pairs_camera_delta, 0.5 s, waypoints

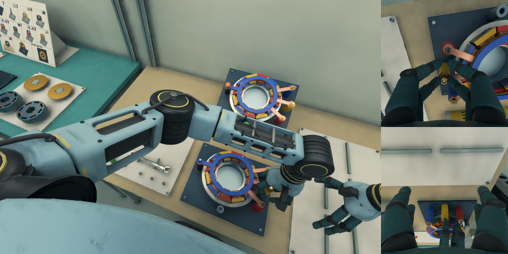R 380 219 506, -23 45 86, -38 77 -51, 112, tips 19 -66 132, 19 66 131, -19 66 131, -19 -66 131. L 242 197 539, -4 62 78, -86 -42 28, 9, tips 19 12 131, 19 -12 131, -19 -13 131, -19 13 131. Base. Camera 1530, 0 -55 -83

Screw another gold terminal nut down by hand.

R: thumb thumb_x=+0 thumb_y=+0 thumb_z=+0 index index_x=+0 index_y=+0 index_z=+0 middle middle_x=+0 middle_y=+0 middle_z=+0 ring ring_x=+0 ring_y=-1 ring_z=+0 | L: position x=-6 y=-4 z=+3 rotation rx=+0.4 ry=+14.3 rz=+21.8 grip=+1 thumb thumb_x=+0 thumb_y=+0 thumb_z=+0 index index_x=+0 index_y=+0 index_z=+0 middle middle_x=+0 middle_y=+6 middle_z=-3 ring ring_x=+0 ring_y=-7 ring_z=-3 | base forward=+0 left=+0 turn_left=+0.0
